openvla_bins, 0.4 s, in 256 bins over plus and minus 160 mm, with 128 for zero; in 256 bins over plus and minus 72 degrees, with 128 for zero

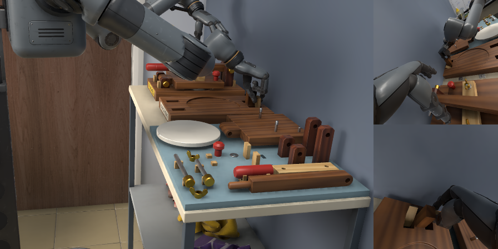R 229 -85 1384, 14 93 35, 98 -7 -19, 0, tips 14 37 123, 24 55 125, 6 45 64, -14 43 57. L 81 -291 1578, 10 97 21, -73 -7 67, 96, tips 17 13 122, 29 -106 123, 6 -107 125, -18 -107 121. Base. Camera 1246, 6 -94 -34

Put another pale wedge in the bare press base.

127 134 132 126 128 129 0 129 128 128 128 128 128 128 128 128 128 128 128 128 128 128 128 128 128 255 128 128 128 128 128 128 128 128 128 128 128 128 128 128 128
